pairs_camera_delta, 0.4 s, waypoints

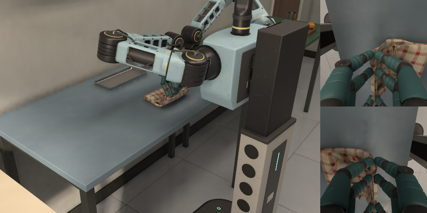R 131 -105 1564, 0 88 47, 76 31 -58, 0, tips 18 -7 132, 19 8 132, -19 7 133, -19 -9 133. L 51 -61 1478, 0 88 47, -76 -31 58, 0, tips 19 8 132, 19 -7 132, -19 -7 132, -19 10 132. Base. Camera 715, 0 -88 -47

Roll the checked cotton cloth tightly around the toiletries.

R: position x=-63 y=-62 z=+29 rotation rx=+0.0 ry=+0.1 rz=-0.2 thumb thumb_x=+0 thumb_y=+23 thumb_z=-14 index index_x=+0 index_y=-34 index_z=-23 middle middle_x=+0 middle_y=-34 middle_z=-24 ring ring_x=+0 ring_y=+33 ring_z=-23 | L: position x=-65 y=-64 z=+29 rotation rx=-0.1 ry=+0.1 rz=+0.0 thumb thumb_x=+0 thumb_y=-24 thumb_z=-13 index index_x=+0 index_y=+34 index_z=-23 middle middle_x=+0 middle_y=+33 middle_z=-23 ring ring_x=+0 ring_y=-34 ring_z=-22 | base forward=+0 left=+0 turn_left=+0.0
